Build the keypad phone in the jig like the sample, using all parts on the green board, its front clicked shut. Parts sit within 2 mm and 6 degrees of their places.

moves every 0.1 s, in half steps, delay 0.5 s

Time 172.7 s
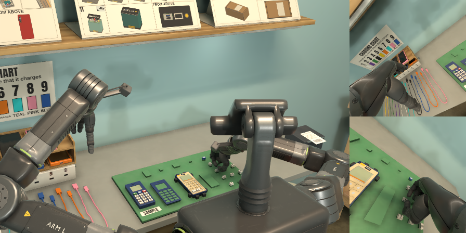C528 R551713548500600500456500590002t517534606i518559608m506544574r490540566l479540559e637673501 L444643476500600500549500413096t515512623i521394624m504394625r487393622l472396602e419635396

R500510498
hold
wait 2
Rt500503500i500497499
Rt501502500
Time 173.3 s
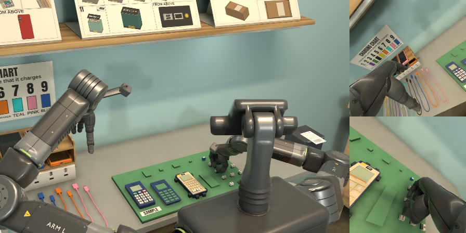C528 R551714548500600500456500590002t517534606i518559608m506544574r490540566l479540559e637673501 L444643476500600500549500413096t515512623i521394624m504394625r487393622l472396602e419635396

Rt501502499i501497498m500500497r500500498l500500498
Rt500499500i500499500m500500501r500500501l500499500
Rt500501499i500498499m500500499r500500499l500500499
Rm500500498r500501498l500500498
Rt500502499r500500497
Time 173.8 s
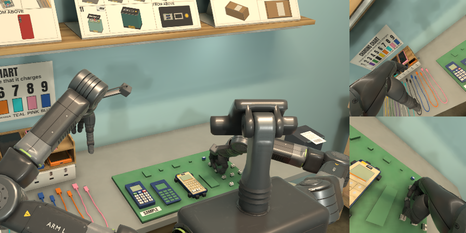C528 R551715548500600500456500590001t517535606i518559608m506544574r490540566l479540559e637674501 L444643476500600500549500413096t515512623i521394624m504394625r487393622l472396602e419635396

Ri500498499m500500497r500500497l500500498
R500496498m500500497r500500497l500501498
R500490498m500500497
R499478496r500501498
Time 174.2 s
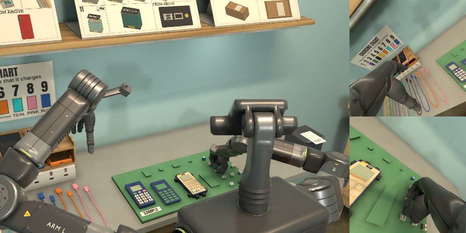C528 R551715548500600500456500590000t518536606i519556607m506543573r490540566l479539559e637674501 L444643476500600500549500413096t515512623i521394624m504394625r487393622l472396602e419635396

R492462483498500498500l500500499
R483452466497500494500
R470460444495500491500
R463478426494500487500
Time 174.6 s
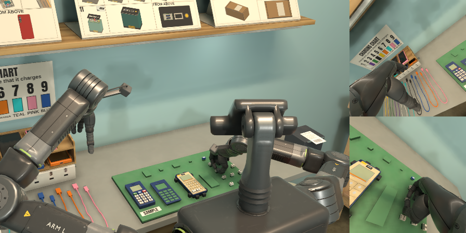C528 R551715548500600500456500590000t518536606i519556607m506544570r490540562l479540556e637674501 L444643476500600500549500413096t515512623i521394624m504394625r487393622l472396602e419635396

R458492419492500487500e447502526
R458496419492500487500e441502527
R458500419492500487500e435506525
R460506421492500487500e430512522
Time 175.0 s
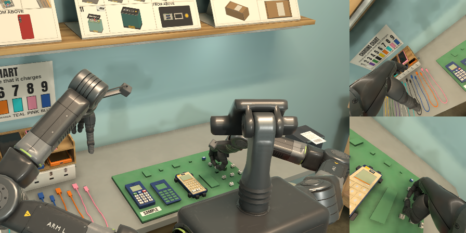C528 R549709545501600499457502590000t517536606i519556607m506544568r490541560l478540554e635672502 L444643476500600500549500413096t515512623i521394624m504394625r487393622l472396602e419635396

R467516436494500489500e446514516
R478526457497500492500
R491522477497498496500
hold
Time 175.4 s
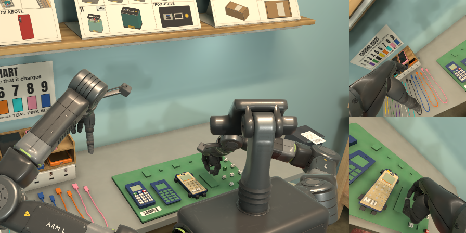C528 R541706530510599494457509590000t517536606i519556607m506544568r490541560l478540554e625673507 L444643476500600500549500413096t515512623i521394624m504394625r487393622l472396602e419635396

hold
hold
hold
hold
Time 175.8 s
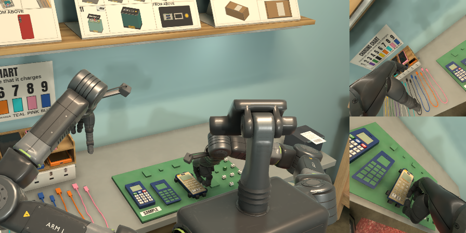C528 R535709517517598491458516589000t517536606i519556607m506544568r490541560l478540554e614675511 L444643475500600500549500413096t515512623i521394624m504394625r487393622l472396602e419635396

hold
hold
R502498500
hold
hold
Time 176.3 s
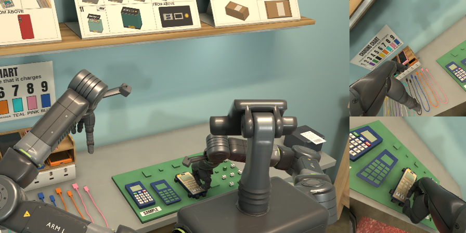C528 R535711516518598490457517589000t517536606i519556607m506544568r490541560l478540554e613676510 L444643476500600500549500413096t515512623i521394624m504394625r487393622l472396602e419635396

hold
R502502498500502500500
R502506498498502500500
R500506498
R500504500
R500502498
R500500498
R500498498500500502500
R500498498499500504500
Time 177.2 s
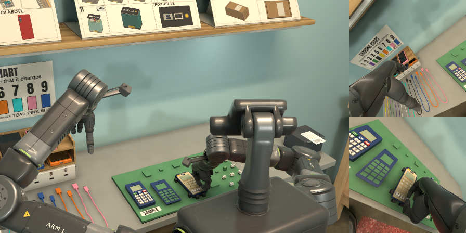C528 R535711516518598489458517589000t517536606i519556607m506544568r490541560l478540554e614676510 L444643475500600500549500413096t515512623i521394624m504394625r487393622l472396602e419635396

R502498498
hold
hold
Rt500501500i500499500l501500500
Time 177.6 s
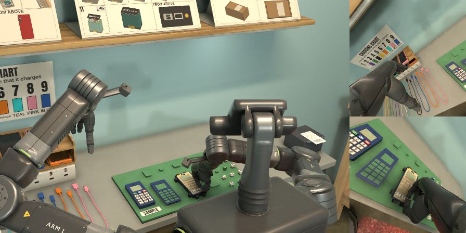C528 R535712516518598489458518589000t517536606i519556607m506544568r490541560l478540554e613677510 L444643476500600500549500413096t515512623i521394624m504394625r487393622l472396602e419635396

Rt500500501i500502501m500500506r499499506l501499505
Rm500500507r500499503l500499503
Rr500499505l501499504
Rr500500502l500500502
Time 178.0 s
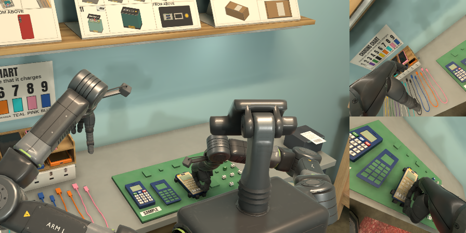C528 R534712516516598488458518589000t518537605i519555607m506543567r490541560l478540554e614677510 L444643476500600500549500413096t515512623i521394624m504394625r487393622l472396602e419635396

Rr500500502
hold
hold
hold
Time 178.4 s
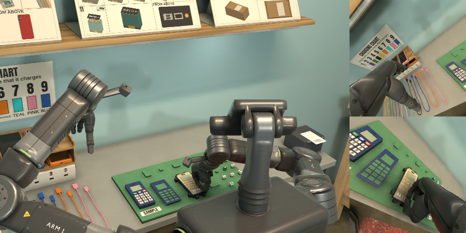C528 R534712516516598488458518589000t518538606i519556607m506543572r490540564l479539558e614677510 L444643476500600500549500413096t515512623i521394624m504394625r487393622l472396602e419635396

hold
hold
hold
hold
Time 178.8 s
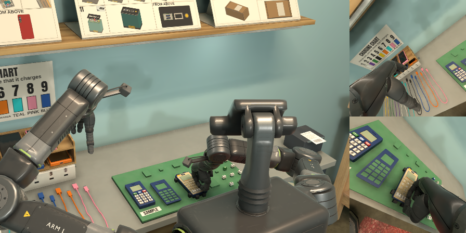C528 R534712516516598488458518589000t518538606i519557608m506543574r490540566l478539559e614677510 L444643476500600500549500413096t515512623i521394624m504394625r487393622l472396602e419635396

Rt500498500i499502500
Rt500497500i499503500
hold
R500496500i500501500
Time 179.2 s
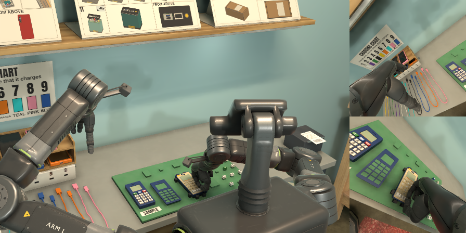C528 R534712516516598488458518589000t518538606i519557608m506543574r490540566l478539559e614677510 L444643476500600500549500413096t515512623i521394624m504394625r487393622l472396602e419635396

R498496502
R499496504
R498498502
R500490500
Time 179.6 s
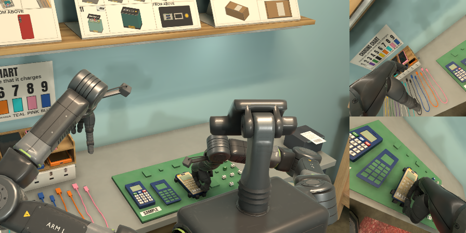C528 R534712516516598488458518589000t518536606i518559608m506543574r490540566l478539560e614677510 L444643476500600500549500413096t515512623i521394624m504394625r487393622l472396602e419635396

R502480498
R511470508502500502500
R527468522505500505500
R551476543507500509500
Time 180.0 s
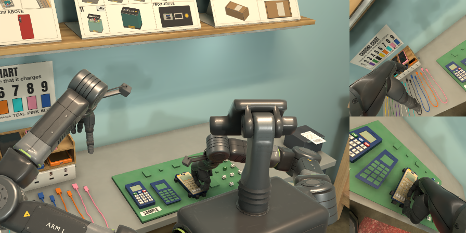C528 R534712516516598488458518589001t518535606i518559608m506543574r490540566l478539560e614677510 L444643476500600500549500413096t515512623i521394624m504394625r487393622l472396602e419635396

R571488559508500513500
R580496567510500515500
R583500571512500516500
R567516559510500515500
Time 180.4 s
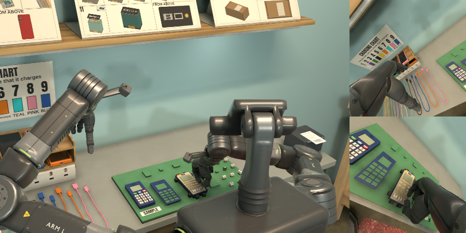C528 R535708518515598489458516589001t518535606i518559608m506543574r490540566l478539560e614675510 L444643475500600500549500413096t515512623i521394624m504394625r487393622l472396602e419635396

R551538543507500509500
R527538520505500505500
R511518507
R502502500
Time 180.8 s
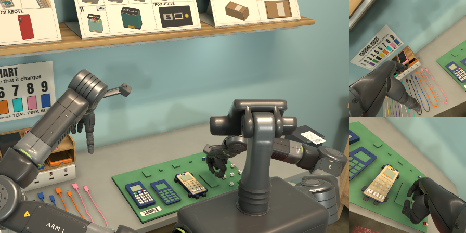C528 R549706530506600495457507590001t518535606i518559608m506543574r490540566l478539560e631672504 L444643476500600500549500413096t515512623i521394624m504394625r487393622l472396602e419635396

hold
hold
hold
R495504497t500499500i500502500
